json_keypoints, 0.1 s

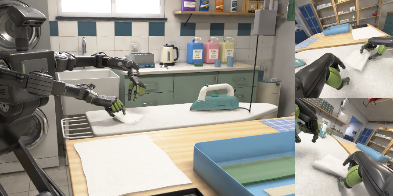R 484 158 27, 39 34 -86, 88 15 46, 25, tips 15 19 125, 15 75 126, 6 43 74, -10 40 66, -21 39 59. L 468 323 69, -5 -46 -89, -91 38 -14, 17, tips 15 -24 124, 15 -69 125, 6 -43 74, -10 -40 66, -21 -39 60. Camera 1248 -1046 462, -44 87 -24, 89 45 1
{"right": {"points": [438.1, 116.8, 129.8, 464.9, 154.6, 16.9, 504.1, 161.3, 37.3], "thumb": [14.8, 19.3, 124.6], "index": [14.8, 74.8, 125.8], "middle": [6.4, 43.4, 73.9], "ring": [-9.7, 40.2, 66.0], "little": [-21.4, 38.8, 59.3]}, "left": {"points": [474.3, 377.5, 175.8, 451.2, 329.9, 66.5, 485.0, 315.9, 71.7], "thumb": [14.8, -24.3, 124.2], "index": [15.4, -69.2, 125.3], "middle": [6.3, -43.5, 74.0], "ring": [-9.8, -40.1, 66.2], "little": [-21.3, -39.0, 59.7]}}

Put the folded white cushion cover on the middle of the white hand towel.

{"right": {"points": [442.6, 118.0, 129.7, 469.1, 155.8, 16.6, 508.8, 162.5, 37.3], "thumb": [14.8, 18.9, 124.7], "index": [14.8, 74.9, 125.8], "middle": [6.4, 43.3, 73.9], "ring": [-9.8, 40.1, 65.4], "little": [-20.9, 39.0, 59.1]}, "left": {"points": [474.2, 377.6, 175.8, 451.0, 330.1, 66.5, 485.2, 315.9, 71.8], "thumb": [14.7, -24.0, 124.2], "index": [15.2, -69.5, 125.3], "middle": [6.3, -43.5, 74.1], "ring": [-9.9, -40.6, 65.5], "little": [-20.6, -39.0, 59.1]}}
